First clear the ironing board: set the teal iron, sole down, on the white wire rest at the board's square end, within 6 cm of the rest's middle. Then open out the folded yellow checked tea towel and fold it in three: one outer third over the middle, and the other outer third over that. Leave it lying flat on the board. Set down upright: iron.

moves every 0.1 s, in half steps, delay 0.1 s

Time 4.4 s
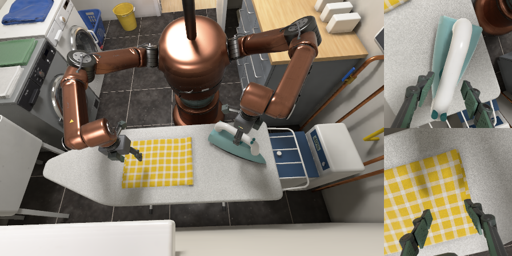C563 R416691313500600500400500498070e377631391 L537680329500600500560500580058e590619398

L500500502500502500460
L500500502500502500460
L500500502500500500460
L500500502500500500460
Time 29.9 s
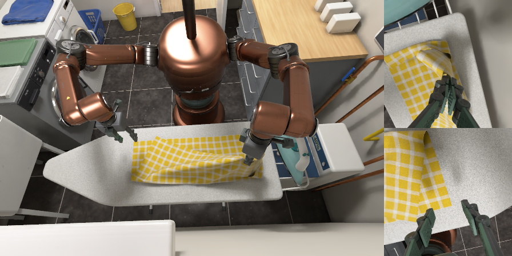C563 R410688335501600500400501497058e362630407 L538668296500599488445490417002e572630380

L509598366465556485500
L492622397477560482500
L478632430490564481514
L475602462497550484500
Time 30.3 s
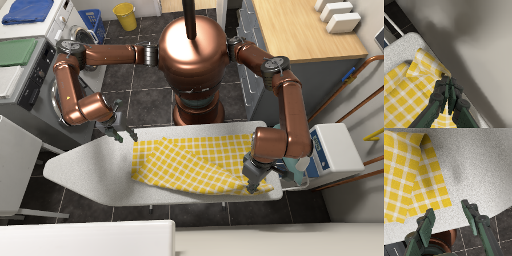C563 R411688335501600500400501497058e362630407 L540681275501595470421483441002e569640373

L481550484501532490530
L485480507499524492500
L487432531497526492526
L496418568499530492500e551432542
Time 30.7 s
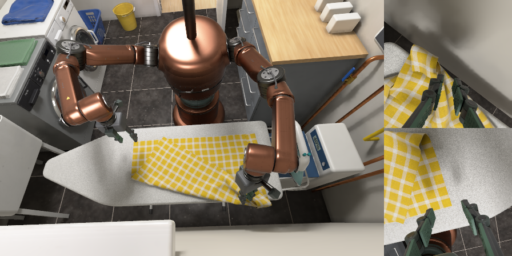C563 R411688335501600500400501497058e362630407 L536691270501595469407489464030e567644371

L516432602507530491513e580432557
L535464633515526493500
L550494649520520496503
L557512657526518496500
